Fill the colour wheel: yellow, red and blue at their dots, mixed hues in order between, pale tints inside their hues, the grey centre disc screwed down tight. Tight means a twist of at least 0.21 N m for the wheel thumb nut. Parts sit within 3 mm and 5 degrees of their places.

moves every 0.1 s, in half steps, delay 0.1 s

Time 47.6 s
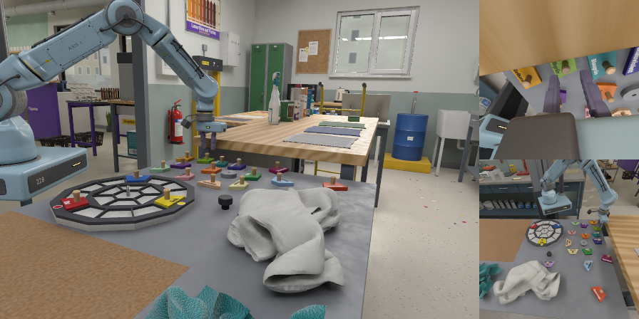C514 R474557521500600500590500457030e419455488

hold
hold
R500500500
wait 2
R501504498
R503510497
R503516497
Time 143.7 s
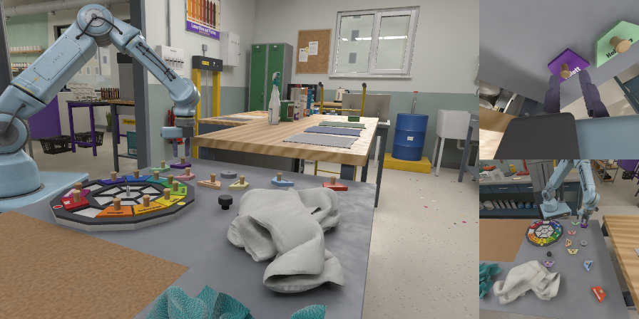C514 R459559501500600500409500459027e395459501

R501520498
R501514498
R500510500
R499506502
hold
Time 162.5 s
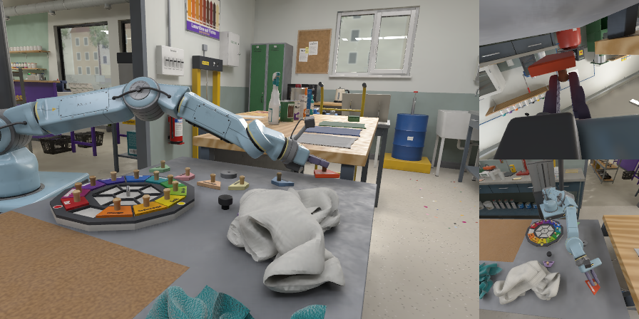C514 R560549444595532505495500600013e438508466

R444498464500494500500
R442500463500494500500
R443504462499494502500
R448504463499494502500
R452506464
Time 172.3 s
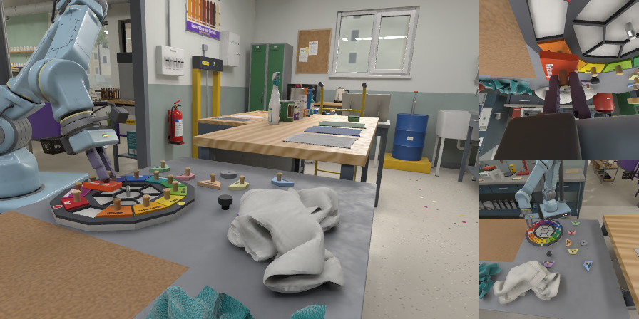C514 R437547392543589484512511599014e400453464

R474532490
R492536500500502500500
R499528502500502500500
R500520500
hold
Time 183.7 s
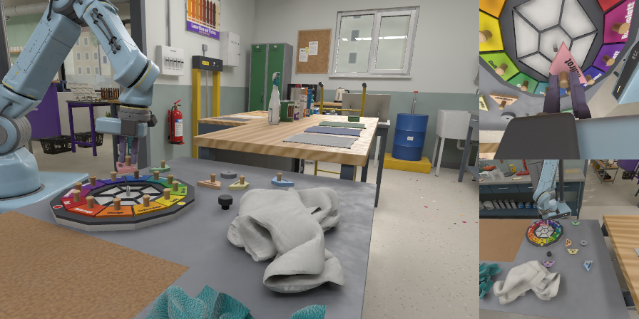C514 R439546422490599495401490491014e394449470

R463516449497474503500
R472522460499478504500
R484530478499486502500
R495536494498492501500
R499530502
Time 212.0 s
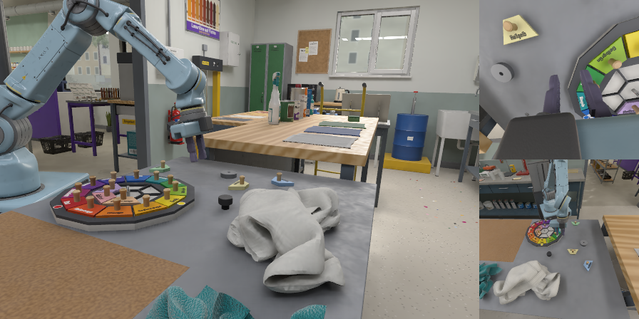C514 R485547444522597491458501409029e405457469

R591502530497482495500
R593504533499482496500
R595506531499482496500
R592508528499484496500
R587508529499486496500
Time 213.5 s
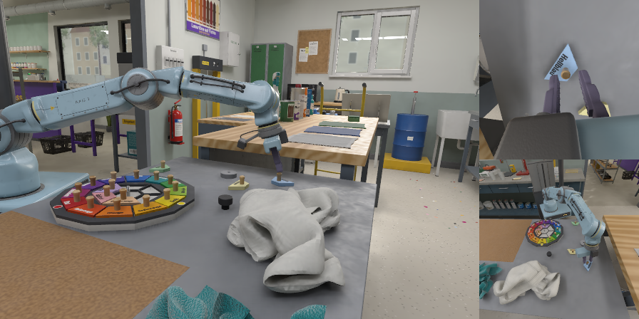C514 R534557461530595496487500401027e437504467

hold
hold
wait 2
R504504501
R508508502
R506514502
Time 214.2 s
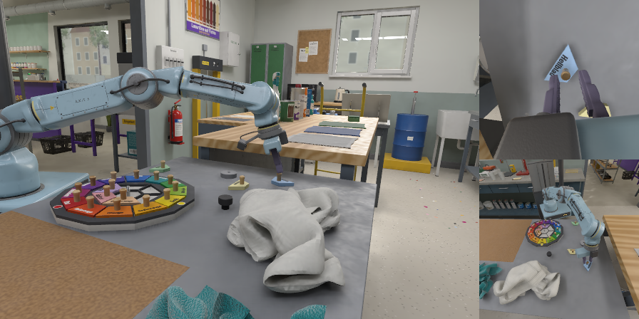C514 R534558461531595496487500401027e437506467

R502516501
R499516502
R499514502
R500510500
R499508498
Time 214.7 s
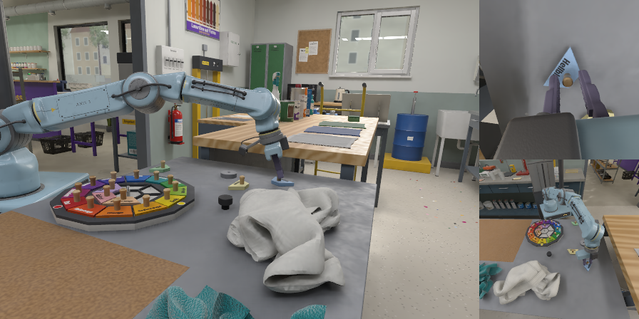C514 R535562462531595496487500401027e438507467

hold
hold
hold
R500500500500500500484
hold
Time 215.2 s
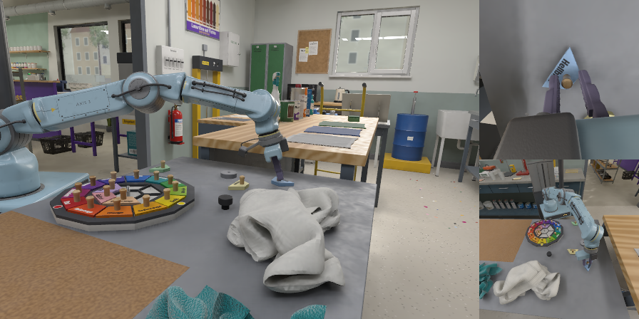C514 R534563461531595496487500401024e437507467

hold
hold
hold
R500500500500500500496
R500500500500500500505
hold
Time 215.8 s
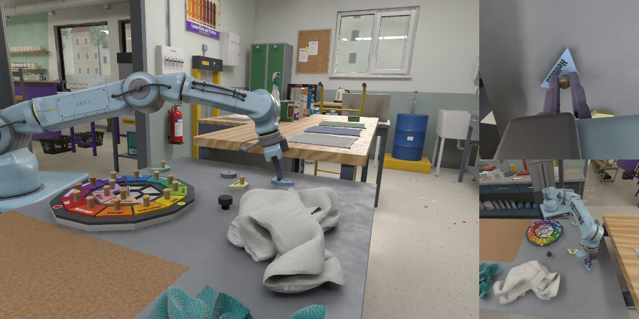C514 R534563461531595496487500401014e437507467

hold
R502482501
R502464501
R498448499500498500500
R495444496500494500500
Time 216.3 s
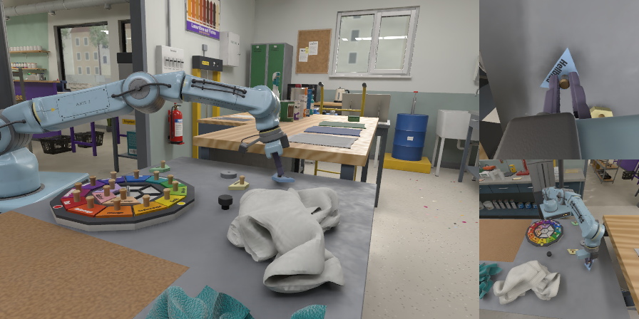C514 R535559461531595496487500401014e437506466

R481454492500492500500
R470474489502490501500
R462480488501488498500
R459484485501488498500
R446484484502484501500
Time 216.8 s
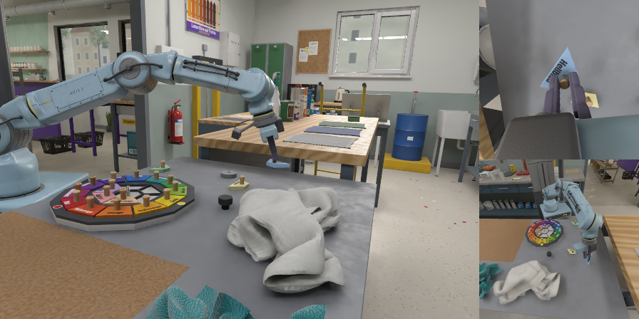C514 R528548459532595500496501400014e430487465

R434486478502480501500
R419488471502476499500
R410492472503472497500
R404494473502468499500
R403492475502468499500
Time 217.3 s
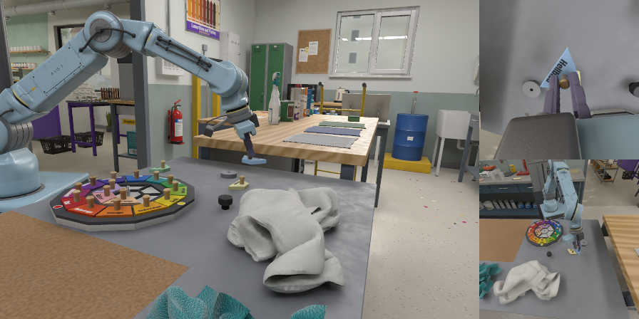C514 R507545452533594509519503402014e413464456

R404492473504468499500
R403496468504466499500
R402500470504466499500e439460454
R401502474504468499500
R401502474504466501500
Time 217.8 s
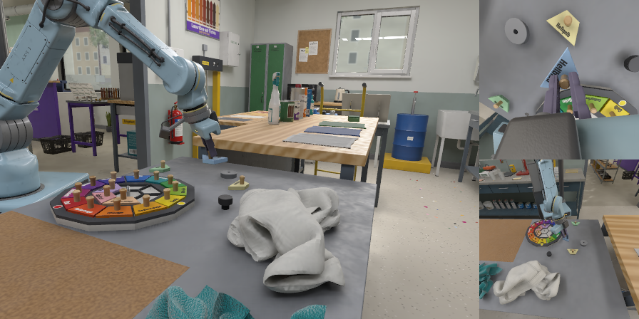C514 R480544445530593522548505413014e395451443

R404504471504468501500
R404506471506470502500
R407504469506472502500
R417506470504474501500
R424508477504476501500
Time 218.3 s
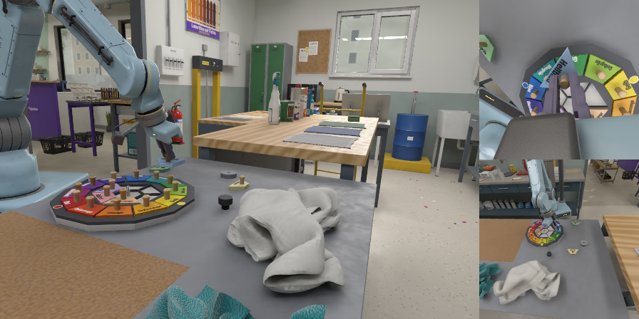C514 R456545438523592532569508428014e383446435

R432512481504480501500
R444518485502486501500
R460526488502490501500
R481532492500492500500
R493534496
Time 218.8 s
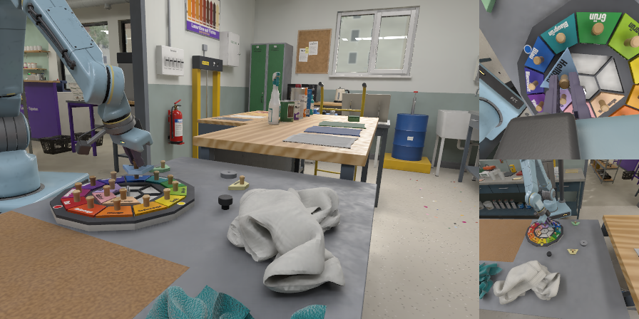C514 R439550433516591538581509442014e377445429

R497528497
R499518498
hold
hold
hold
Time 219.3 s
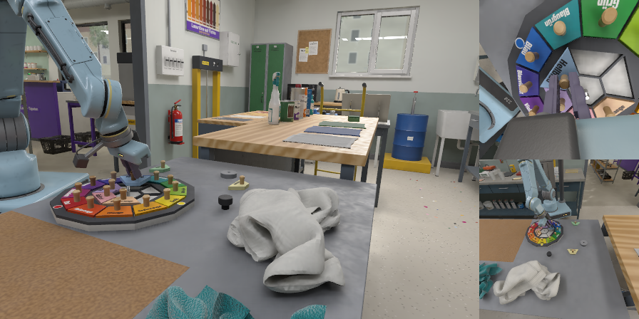C514 R438555432516591537581509443014e379447427

R494502500502500499500
R490504499505502497500
R494504498
R498504499
R499504502
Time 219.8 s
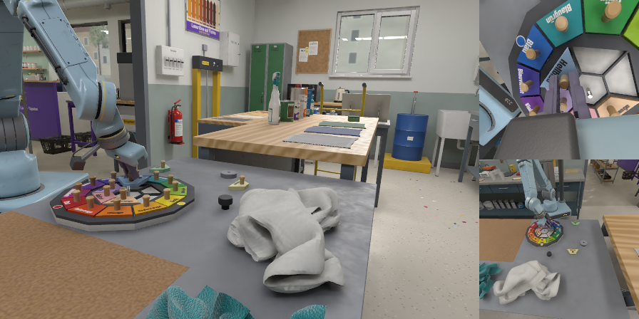C514 R437556432517590539581510442014e378447425

hold
hold
hold
R500502500
R501504498
R501506498
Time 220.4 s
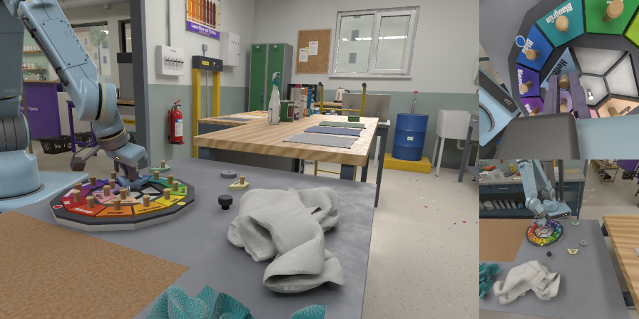C514 R437557432517590539581509442014e378447425

R501506496
R501504496
hold
R501500498498498499500
R502500499
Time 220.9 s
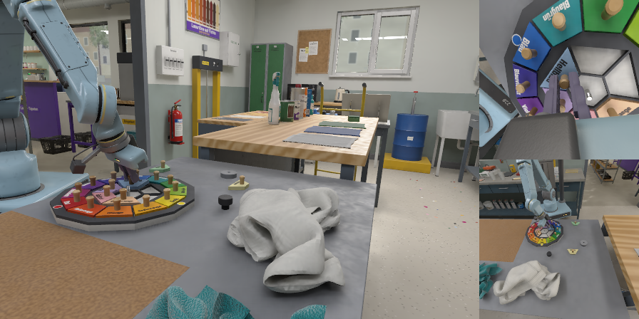C514 R437558431517591539581509443014e379448424

R502502499494500498500
R500502500492502498500
R500502500488500498500
R499502502488500498500
R499502502488500498500
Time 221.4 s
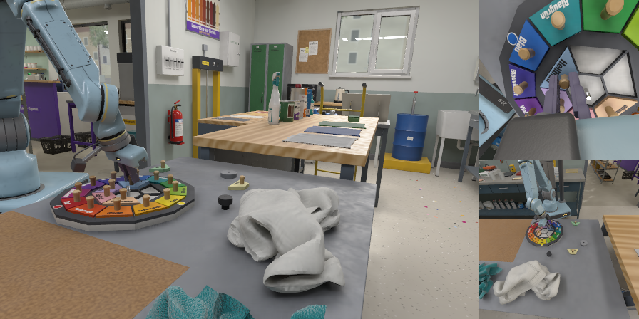C514 R437558431518593532582504442014e379447427

R499502502490500499500
R501502502494500498500
R500500500498500499500
hold
hold
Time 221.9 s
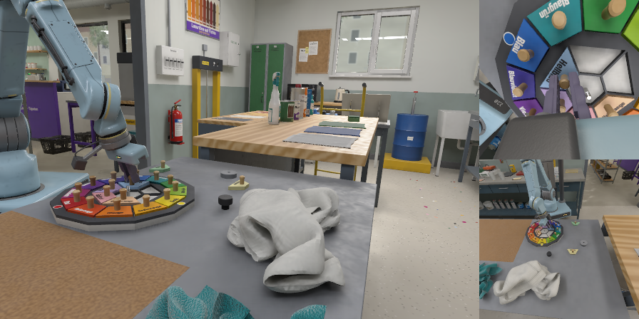C514 R437558432519594527581500442014e379446430

hold
R500502500
R500504500
R500504500
R500504500
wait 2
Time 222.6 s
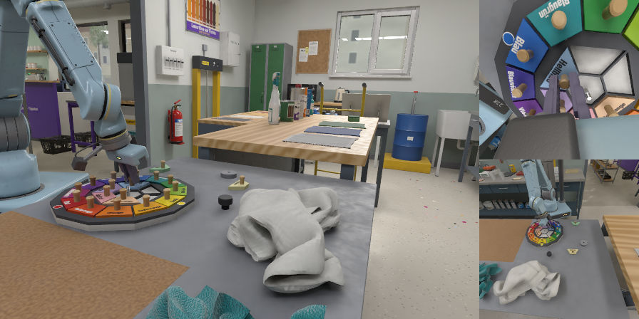C514 R437559432519594527582500442014e379446430

R498502499
hold
hold
R500502500500500500515
R500502500500500500511
hold
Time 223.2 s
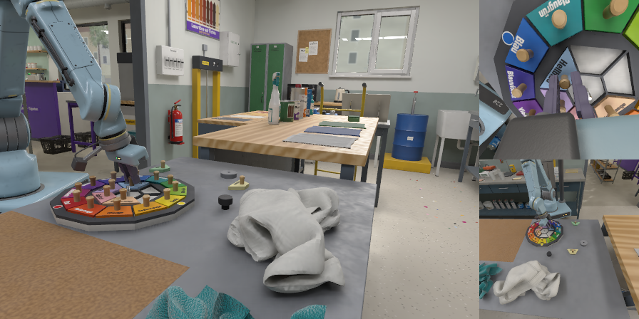C514 R437559432520594527582499442025e379446429

hold
R499500502
R497498503
hold
hold
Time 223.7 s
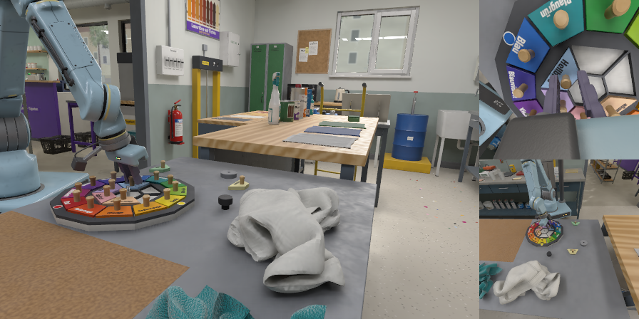C514 R437559432520594527582500442025e379446430

hold
R498482499
R498466499
R498458508498502501500
R499460523494506505500
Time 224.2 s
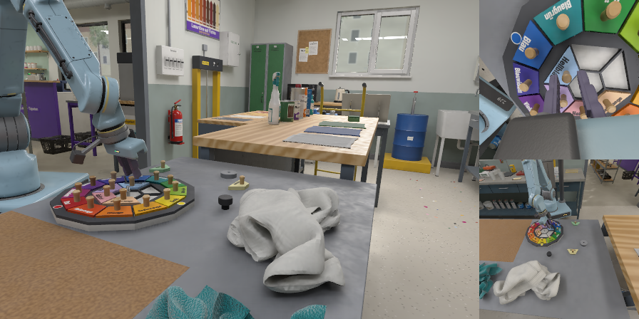C514 R436554432520594526581500442025e376444432

R504468549492508506500
R509480572491508508500
R512488585491510510500
R510494589489512509500
R509496593488512511500
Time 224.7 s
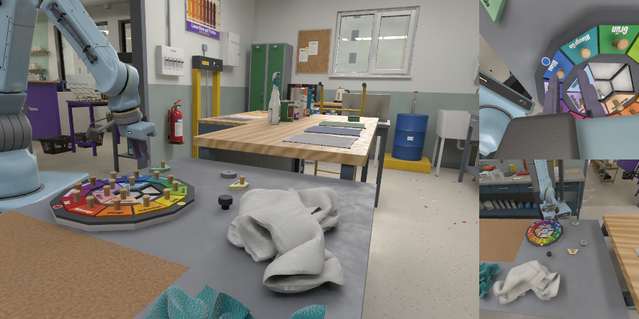C514 R438548449515597517576500435025e374440446

R508500597488512511500
R509504595488512511500
R509506586491512510504
R510508576491510510500
R506512569493510508500
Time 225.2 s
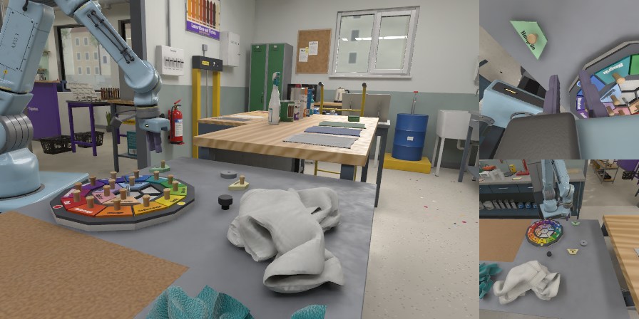C514 R441549476505600505568500427029e380441462

R507518559494508506497
R506522548496506505500
R504526535496504505500
R501526523497504503500
R501524511
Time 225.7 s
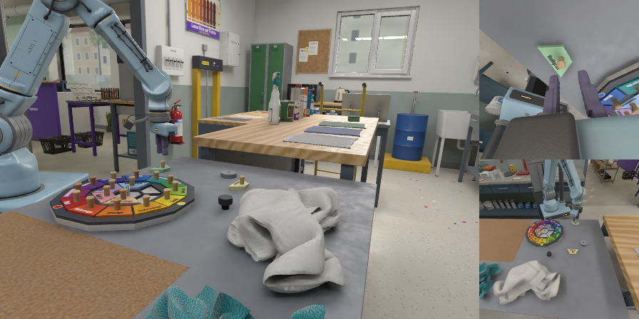C514 R442554487501600501564500423026e386445469

R501520502
R500512500499500502500
R500504500
R500500500500500500500
hold
hold
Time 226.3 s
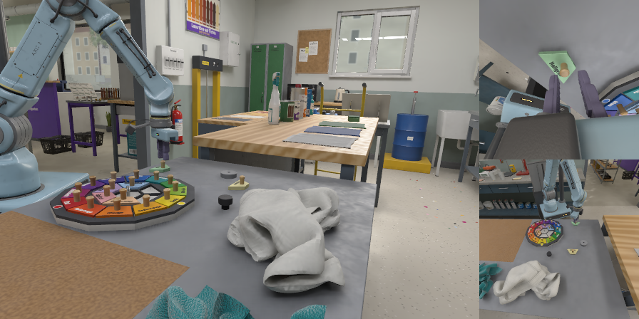C514 R442558488500600500563500423026e390447471

R502504501
R504510501
R503514503
R499516502
R499518502
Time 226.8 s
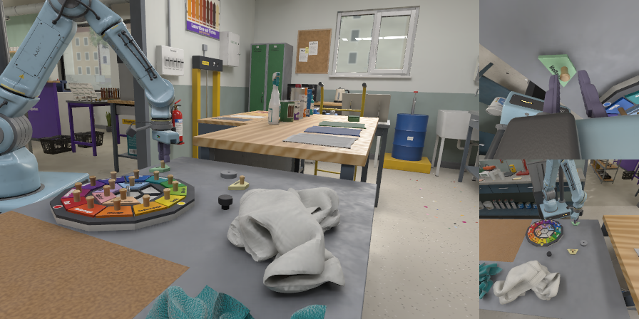C514 R443560489500600500563500423026e391448471

R499516502
R500512500
R500508500
hold
hold
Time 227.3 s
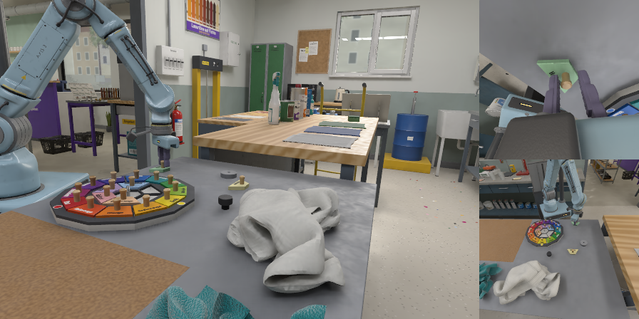C514 R443563489500600500563500423026e394449472

R500500500501500498485
hold
hold
hold
hold
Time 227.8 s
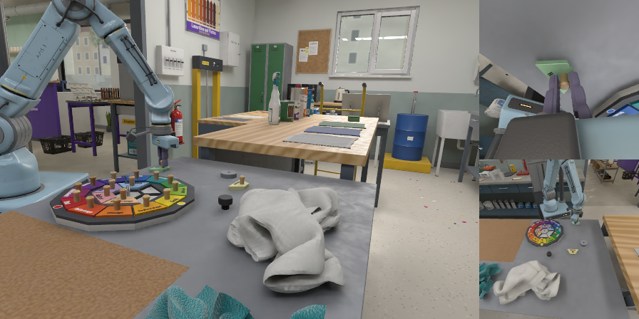C514 R443563489501600500563500423014e393449472

R500500500500500500496
hold
hold
R500484500
R500464500
R501450498500506500500
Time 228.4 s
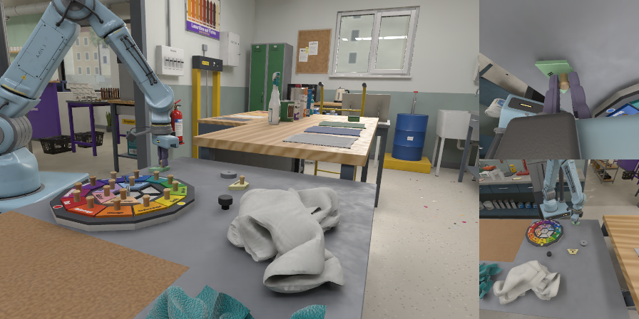C514 R443562489500600500563500423014e393449472

R502446494501514502500
R504452480501524502500
R505462464501532502500
R505474456501536502500
R506484454501538502500
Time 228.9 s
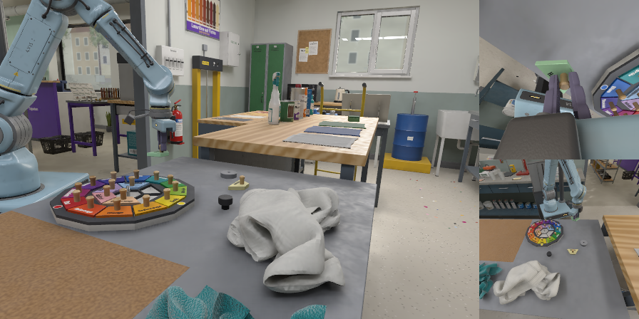C514 R444548483499600501546502411014e384443468

R508490454501538502500
R508494454501536502500
R508494454502538501500
R505496456502538501500
R505496457502536501500
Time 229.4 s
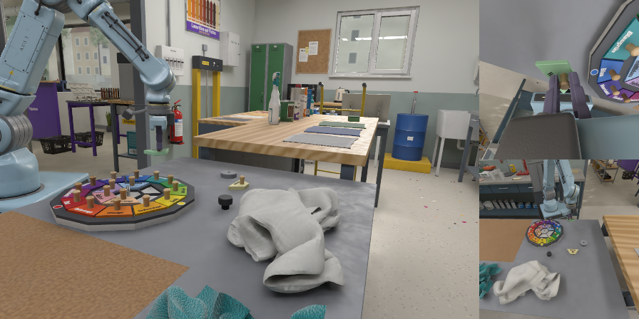C514 R446546471499600504511504401014e383443464

R505496457504536501500
R504494459504536501500
R504494459502536501500
R506496460502538501500
R506498460502538501500
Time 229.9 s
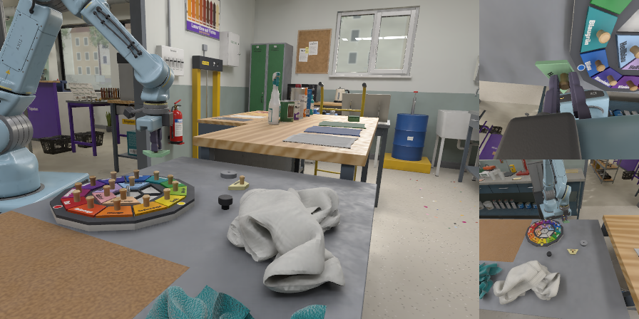C514 R447545459500600507476506403014e383443461

R504500459502536501500
R505500457502536499500
R505500456502538499500
R505502457502538501500
R507502458502536499500
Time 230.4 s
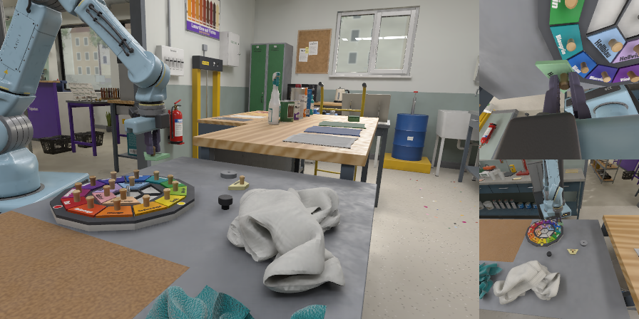C514 R448545449502600508447508416014e384443459

R507502458502536499500
R503502455502538499500
R504504451502538499500
R506504452502536499500
R507506450502536499500
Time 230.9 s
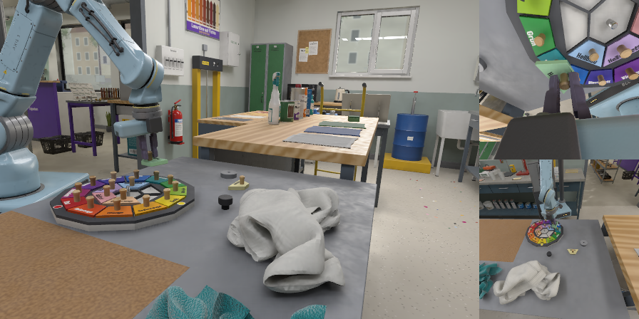C514 R450545435507599509419511443014e387445455

R506516454501536498500
R504524459501534498500
R504534474501524498500
R501536490500514500500
R500532500500506500500
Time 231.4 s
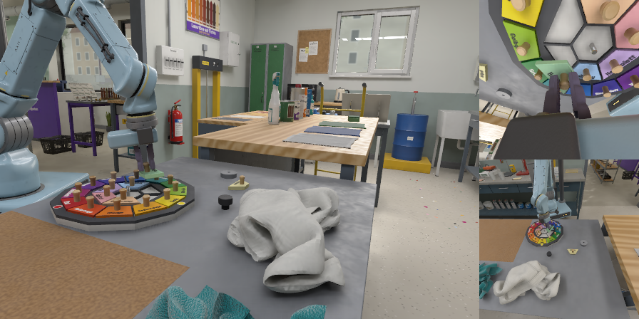C514 R451551425511599508406513467014e391447452

R501522502
R501510502
R499504502
hold
hold
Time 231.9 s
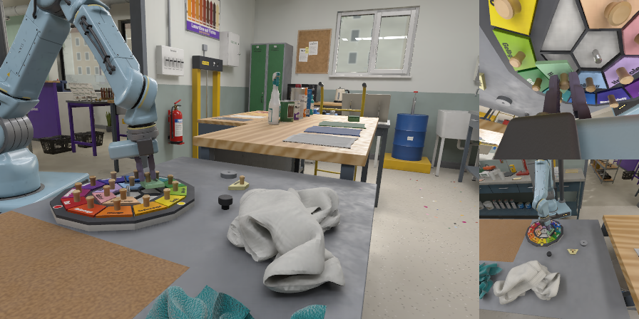C514 R451556425511599508406513470014e394449452

R501502498500502500500
R503504497499502502500
R502506499
R500508500
hold
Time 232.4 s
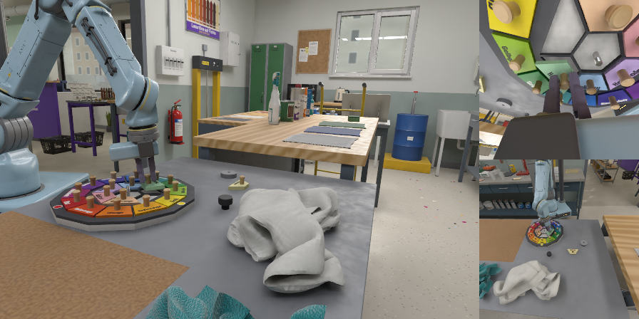C514 R451557425510599508405512470014e395450452

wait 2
R500500500
R500504500
R500506500499500498500
R498506499
R498504499
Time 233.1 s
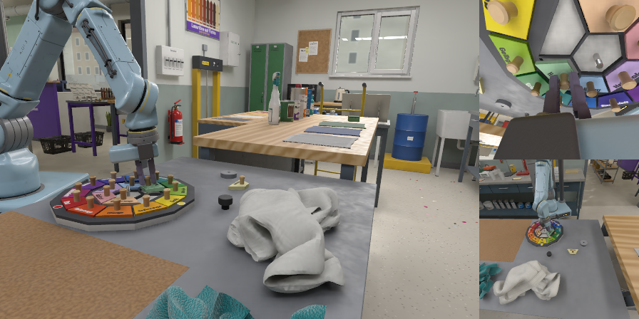C514 R451558425511599507405513470014e396450451

R499504498
R497502497499500502500
hold
R500502500497500503500
R499504502494500506500
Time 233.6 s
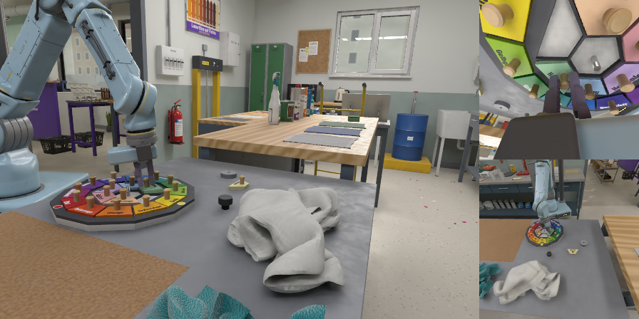C514 R451559425510599507405512470014e396451452

R501504502493500510500
R502504501493502510500
R502504501493500510500
R502504501493500508500
hold
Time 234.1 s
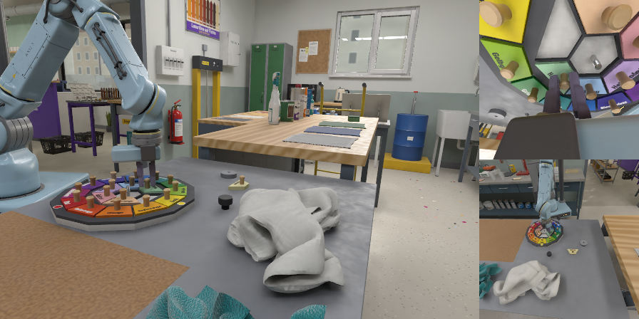C514 R451560425501600500405501470014e400453457

hold
R500502500500500500500
hold
hold
R500502500500500500514
R500502500500500500511
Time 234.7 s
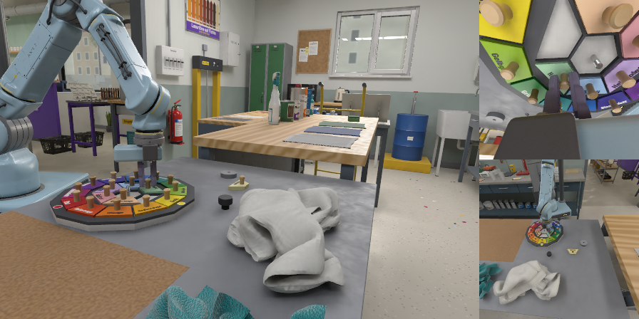C514 R451560425500600499405500470014e400453457

hold
hold
hold
R501498502
hold
R501498502
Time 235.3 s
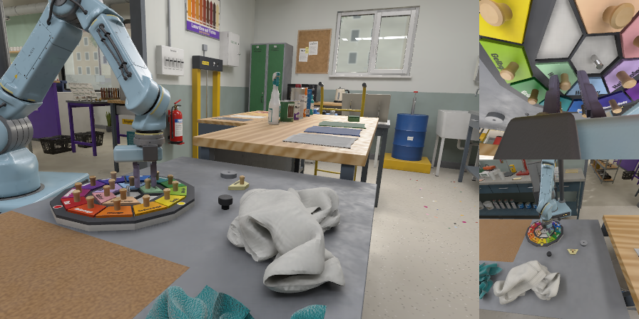C514 R451560425500600499405500470025e400453457

hold
hold
hold
R501484498
R504468499
R515458507500504500500
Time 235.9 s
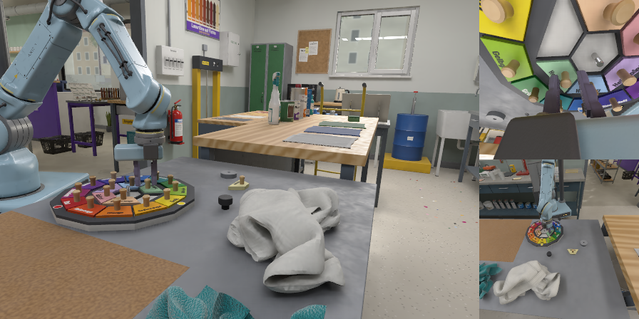C514 R451558425500600499405500470025e400453457

R529456513500508500500
R552464522500510500500e516512524
R573476527500512500500
R586488535500516500500
R588490535502518501500
